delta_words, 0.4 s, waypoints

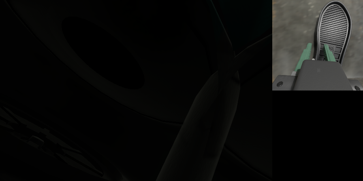R -150 334 362, -3 88 47, 100 0 7, 32. Camera 368, 4 41 91, 99 -11 0

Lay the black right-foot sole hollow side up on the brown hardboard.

R left 1 near 1 tipaway 0 close 32
